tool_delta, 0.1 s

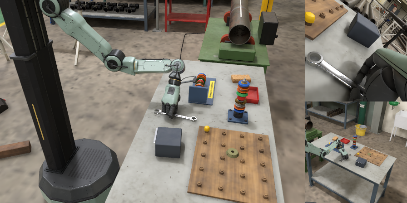R 89 906 1194, -1 100 -5, -39 -5 -92, 5, tips 23 38 128, 25 71 130, 8 53 83, -13 48 74. Base. Camera 894, -1 56 83, 100 2 0

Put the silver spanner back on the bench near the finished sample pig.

R500500501500500500496t501503499i501496499m500500500r500501498 B500500500
